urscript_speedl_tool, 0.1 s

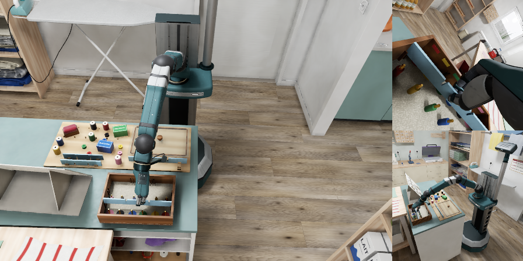R -162 1067 596, -19 97 -12, 7 -11 -99, 0, tips 16 39 123, 22 51 124, 5 51 125. Base. Camera 1133, 4 73 68, 100 -6 0

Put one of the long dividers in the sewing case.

speedl(in_tool([0.003, -0.001, 0.010, 0.00, 0.00, 0.00]), a=5)
rq_move(255)
set_thumb([0.000, 0.000, 0.000])
set_index([0.000, 0.000, 0.000])
set_middle([0.000, 0.000, 0.000])
set_base([0.000, 0.000, 0.00])
